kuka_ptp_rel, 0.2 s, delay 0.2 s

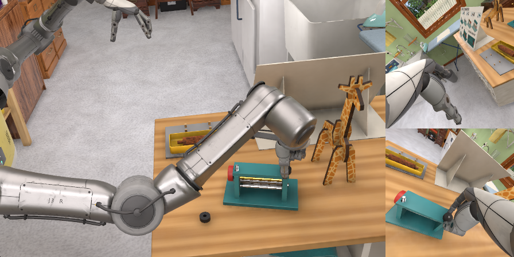R joints 67 21 -9 58 56 -92 -35, 815 -171 109, -2 1 -100, 51 86 -1, 10, tips 16 34 134, 17 73 135, 7 48 69, -11 46 62. L joints 15 82 22 130 82 -96 40, 490 464 266, 0 0 -100, -100 0 0, 104, tips 9 10 133, 25 -112 135, 6 -113 135, -11 -113 131. Torso joints 642. Camera 510 -903 758, 10 83 -55, 98 -17 -8

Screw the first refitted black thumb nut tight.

R: PTP_REL {A1 -2.75, A2 -0.48, A3 0.09, A4 5.94, A5 -5.10, A6 1.25, A7 9.93}
R: GRIP(0.0)
